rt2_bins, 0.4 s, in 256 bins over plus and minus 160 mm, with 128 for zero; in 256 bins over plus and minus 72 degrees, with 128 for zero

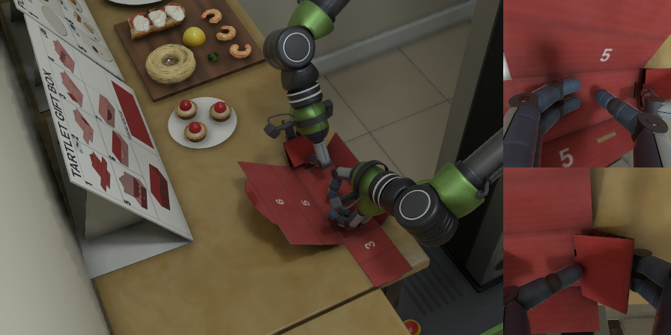R 329 -66 17, 0 0 -100, 2 -100 0, 26, tips 0 -14 128, 12 29 133, -12 29 133. L 340 57 26, 24 -50 -84, -11 -87 49, 15, tips 0 17 145, 12 -16 147, -12 -14 145. Base. Camera 723 640 1014, -23 -58 -78, -90 44 -7

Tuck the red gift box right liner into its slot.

0 128 128 135 138 129 128 232 128 125 130 128 130 129 128 131 129 128 128 128 128 128 128 179 128 128 128 128 128 128 128 128 128 128 128 128
